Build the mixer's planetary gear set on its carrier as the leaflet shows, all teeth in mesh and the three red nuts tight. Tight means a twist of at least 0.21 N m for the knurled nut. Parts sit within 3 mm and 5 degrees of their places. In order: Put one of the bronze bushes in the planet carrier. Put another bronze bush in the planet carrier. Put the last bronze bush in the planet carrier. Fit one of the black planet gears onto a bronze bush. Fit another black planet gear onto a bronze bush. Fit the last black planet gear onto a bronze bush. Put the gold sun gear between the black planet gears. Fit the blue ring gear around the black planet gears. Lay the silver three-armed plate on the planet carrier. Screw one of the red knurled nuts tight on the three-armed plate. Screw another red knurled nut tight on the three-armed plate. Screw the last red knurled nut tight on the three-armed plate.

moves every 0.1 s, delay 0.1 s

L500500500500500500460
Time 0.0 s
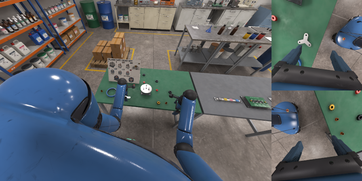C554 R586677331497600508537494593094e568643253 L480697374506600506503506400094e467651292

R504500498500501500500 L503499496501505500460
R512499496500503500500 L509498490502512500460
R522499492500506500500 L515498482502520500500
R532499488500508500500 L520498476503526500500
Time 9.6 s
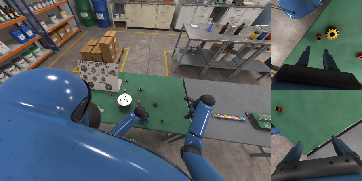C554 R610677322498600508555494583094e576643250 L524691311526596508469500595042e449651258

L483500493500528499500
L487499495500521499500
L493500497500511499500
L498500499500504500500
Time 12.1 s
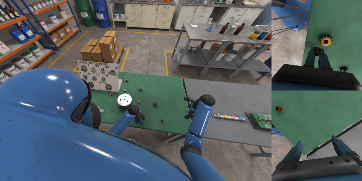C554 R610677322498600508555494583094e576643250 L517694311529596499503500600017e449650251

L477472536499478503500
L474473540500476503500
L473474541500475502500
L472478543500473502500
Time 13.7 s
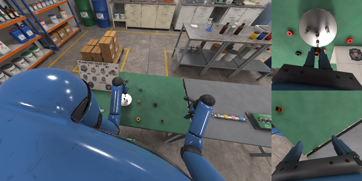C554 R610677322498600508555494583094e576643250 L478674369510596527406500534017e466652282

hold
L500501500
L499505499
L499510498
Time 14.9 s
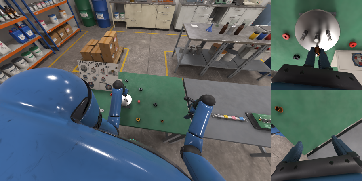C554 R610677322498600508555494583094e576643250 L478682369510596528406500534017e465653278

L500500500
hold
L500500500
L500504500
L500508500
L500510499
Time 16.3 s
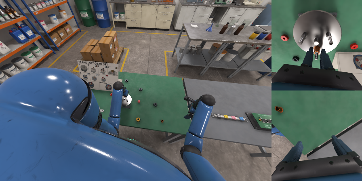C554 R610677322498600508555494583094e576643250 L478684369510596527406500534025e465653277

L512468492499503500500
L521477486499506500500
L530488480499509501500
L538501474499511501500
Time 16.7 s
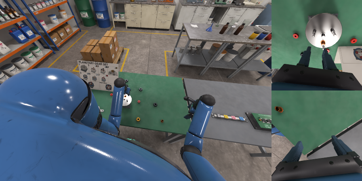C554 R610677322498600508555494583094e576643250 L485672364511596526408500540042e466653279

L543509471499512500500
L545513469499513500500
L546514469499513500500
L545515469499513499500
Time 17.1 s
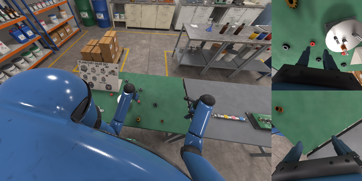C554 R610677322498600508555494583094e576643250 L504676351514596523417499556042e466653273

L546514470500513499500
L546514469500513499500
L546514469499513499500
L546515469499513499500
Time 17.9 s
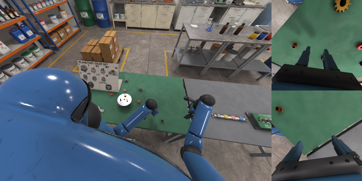C554 R610677322498600508555494583094e576643250 L544688325522596515444499583042e467653271

L543513471500512498500
L535510477500509498500
L524507484500507499500
L513503492
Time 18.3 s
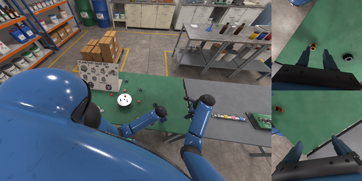C554 R610677322498600508555494583094e575643250 L560694314526596512458500591042e473653274

hold
L500500500
hold
L500501500
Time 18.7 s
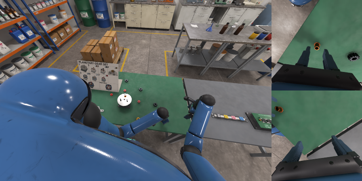C554 R610677322498600508555494583094e576643250 L562694312526596512460500592042e475653274

L501507500
L502514501
L502517501
L501515500
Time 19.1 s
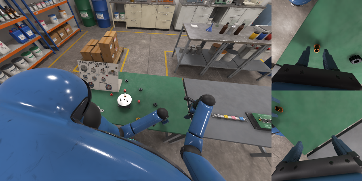C554 R610677322498600508555494583094e576643250 L563698313526596512460500592042e475653274

L500508500
hold
L500500500
L500500500500500500471
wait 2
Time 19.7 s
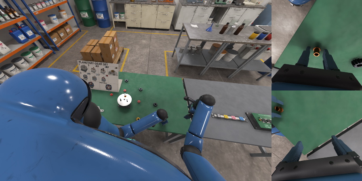C554 R610677322498600508555494583094e576643250 L563702313526596512460500592042e474653274

hold
hold
hold
L499498499
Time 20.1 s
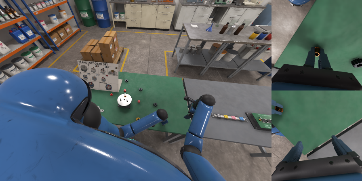C554 R610677322498600508555494583094e576643250 L563702313526596512460500592017e474653274

L499489500
L498480501
L492476504500499500500
L483476508500497500500
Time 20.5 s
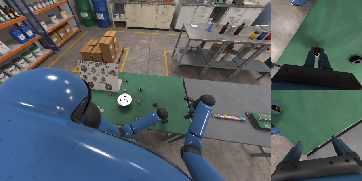C554 R610677322498600508555494583094e576643250 L563697313526596512460500592017e474653274

L471478513500494500500
L462479517500492501500
L457479520500492501500
L455480521500491501500
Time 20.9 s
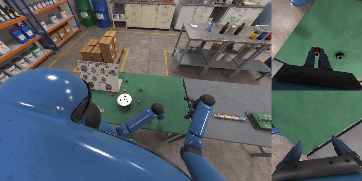C554 R610677322498600508555494583094e576643250 L551687318525596513453500588017e469653272

L455481521500491501500
L455482522500491501500
L454484522500491501500
L453486522500491501500
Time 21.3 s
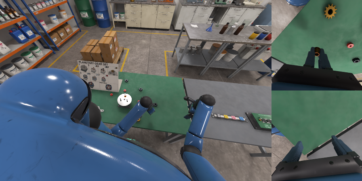C554 R610677322498600508555494583094e576643250 L531678327523596516442501581017e463653269

L452488523501490501500
L451491523501490501500
L451494523500490501500
L451497523500490501500
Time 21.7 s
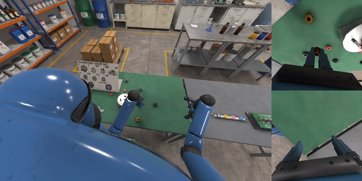C554 R610677322498600508555494583094e576643250 L511673337521596519431500572017e461653265

L451499524501490500500
L451501524501490500500
L451503524501490501500
L452503523500491501500
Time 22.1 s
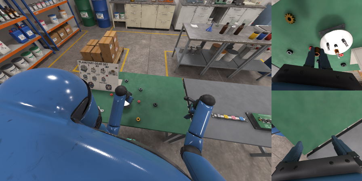C554 R610677322498600508555494583094e576643250 L489673347518596522421501561017e463653265

L459503519500492501500
L469502515501494501500
L480501510501496501500
L488500506500497500500
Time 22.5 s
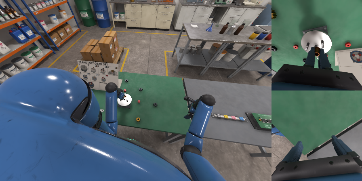C554 R610677322498600508555494583094e576643250 L472674355515596525415500552017e465653269

hold
hold
hold
L499508500
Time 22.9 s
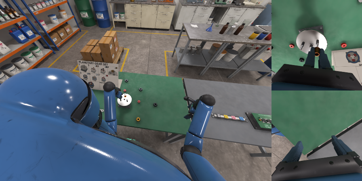C554 R610677322498600508555494583094e576643250 L469674357515596525413500550017e465653271

L499516499
L500516499501500500500
L500513500
L500510500
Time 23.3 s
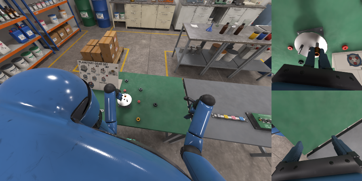C554 R610677322498600508555494583094e576643250 L469679357515596525413500550017e465653268

L500507500
hold
hold
hold
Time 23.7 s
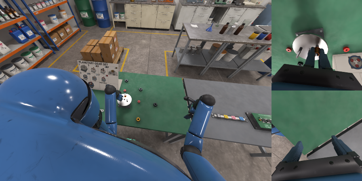C554 R610677322498600508555494583094e576643250 L469682357515596526413500550017e465653267

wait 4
L499503499
L499508499
L499511499
L499510499500500501515
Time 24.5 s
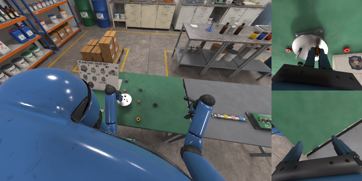C554 R610677322498600508555494583094e576643250 L468684357515595526413500550017e465653266

L500506499500500501508
hold
hold
hold
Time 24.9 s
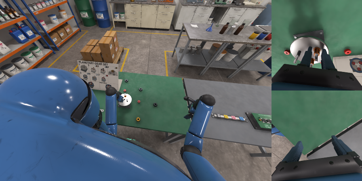C554 R610677322498600508555494583094e576643250 L469687357514596526413499550032e465653265

L500500500
L500498500
L499490500
L498480500500499499517
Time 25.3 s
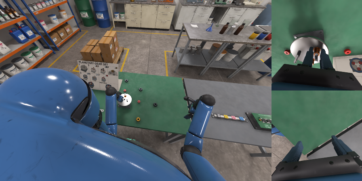C554 R610677322498600508555494583094e576643250 L468686356514596526413499550025e465653265

L494475499499496499500
L487476498498492499500
L476484497498486498500
L464493496497481498500
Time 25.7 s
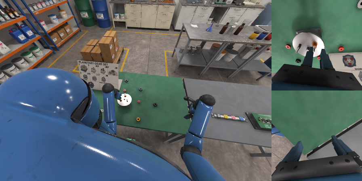C554 R610677322498600508555494583094e576643250 L464676356513596526409502542029e465653269

L455499496497479499500
L450504498498480499500
L447507501498483500500
L447509503498486501500
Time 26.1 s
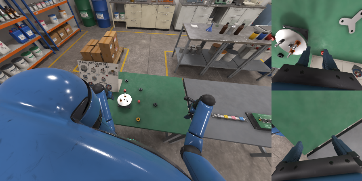C554 R610677322498600508555494583094e576643250 L444676355509596525401505513042e464653271

L447509504499487502500
L447509503499487502500
L448508503500487502500
L448508503500488502500
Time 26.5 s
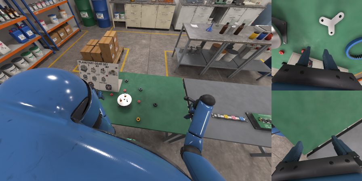C554 R610677322498600508555494583094e576643250 L421680356502597525400504493042e460653278

L447509504500488502500
L447509504500487502500
L447508504500487502500
L447508504500487502500
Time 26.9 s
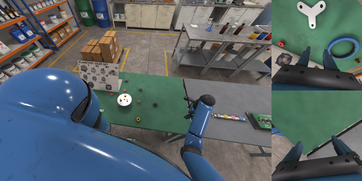C554 R610677322498600508555494583094e576643250 L398684358496597524403503474042e452651285

L447509504500487502500
L448509503501488502500
L447508503501488502500
L447508504501487502500
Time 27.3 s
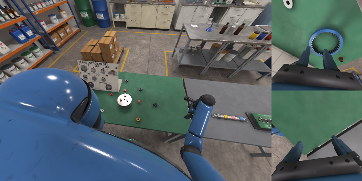C554 R610677322498600508555494583094e576643250 L375688359490597524410501456042e441647292

L447508504501487503500
L448508504502488503500
L449508504502488502500
L451507503502488502500
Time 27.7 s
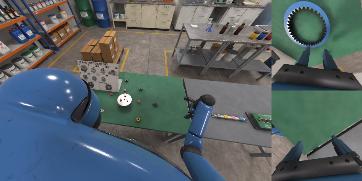C554 R610677322498600508555494583094e576643250 L352692360483596523420500440042e428641298

L461505503501491502500
L474504502501494501500
R500500500 L487502502501497501500
hold
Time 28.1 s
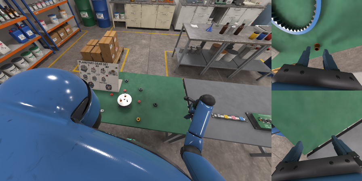C554 R610677322498600508555494583094e576643250 L338694361479595522428500430042e416632303

hold
hold
hold
hold
hold
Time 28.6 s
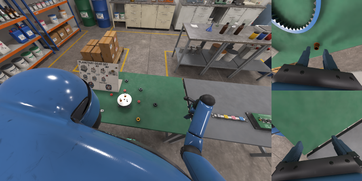C554 R610677322498600508555494583094e576643250 L337694362478595522428500430042e416631304

L500500500
L500500500
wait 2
L498507502
L497515504
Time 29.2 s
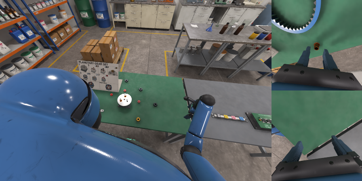C554 R610677322498600508555494583094e576643250 L337694362478595522428500430042e416631304

L498517503
L500515501
L500509500
hold
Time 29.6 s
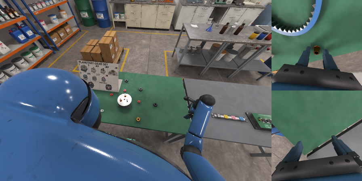C554 R610677322498600508555494583094e576643250 L336701363479595522428500430042e414629305

L500499500
L500499500500499500472
L500500500
L500500500500500500500
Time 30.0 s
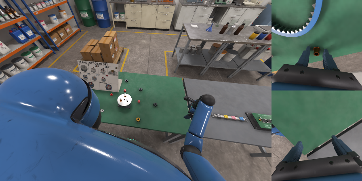C554 R610677322498600508555494583094e576643250 L336702363478595522429500430042e413628306

hold
hold
hold
L500498500
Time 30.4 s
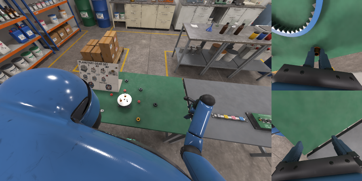C554 R610677322498600508555494583094e576643250 L336702363478595522429500430017e413628305

L501490500
L502481500500500500496
L508477499500501500500
L517478499500502500500
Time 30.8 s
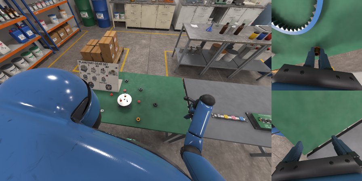C554 R610677322498600508555494583094e576643250 L337697363478595522429500430017e415630305

L531483498500503500500
L542486498500504500500
L548488497499505499500
L551487497499506499500
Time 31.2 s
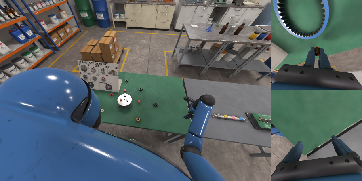C554 R610677322499600508555494583094e576643250 L349689362479595523426500433017e425638300

L552487497500506499500
L551487497500505499500
L551488497499505499500
L552488497499505500500
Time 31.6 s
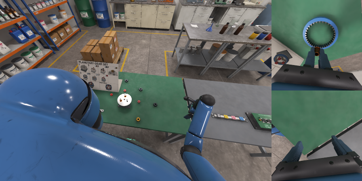C554 R610677322498600508555494583094e576643250 L371683361481595524420500439017e439646294

L552487497500506500500
L551487497500506499500
L551487497500505499500
L552488497500505499500
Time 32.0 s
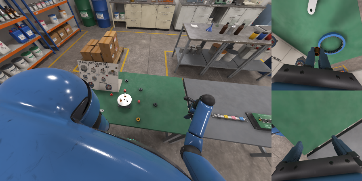C554 R610677322498600508555494583094e576643250 L393678360483595526416499446017e451651287

L552489497500506499500
L552489497500506499500
L552491497500505499500
L552493498500505499500
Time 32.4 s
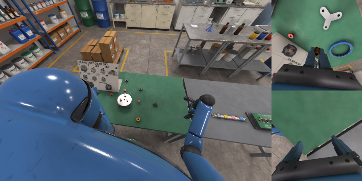C554 R610677322498600508555494583094e576643250 L416672358485595527412500453017e459652280

L553495498500506500500
L553496497500506500500
L553498497500506499500
L553500497500506499500
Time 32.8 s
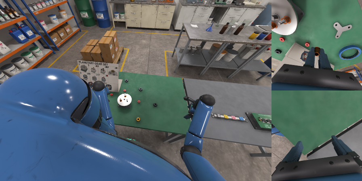C554 R610677322498600508555494583094e576643250 L439670357487595528408499460017e464653273

L553502497500506499500
L553504497500506499500
L553506498500505499500
L552507498500505499500
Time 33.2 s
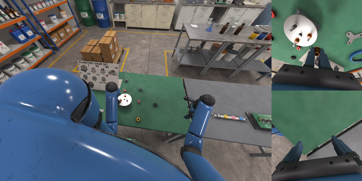C554 R610677322498600508555494583094e576643250 L462670356490595529405500468017e465653269

L543507498500505500500
L532506498500504499500
L521505499500502499500
L512503500
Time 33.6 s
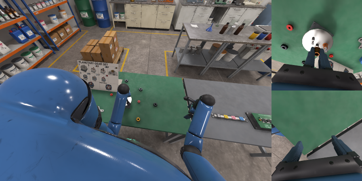C554 R610677322498600508555494583094e575643250 L480673355492595530403500474017e464653269

L505501500500501500500
hold
hold
hold
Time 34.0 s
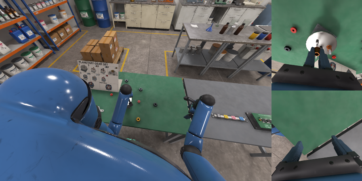C554 R610677322498600508555494583094e576643250 L484674355492595530403500476017e464653269

L500508500
L500515500
L500516500501500500500
L500513500
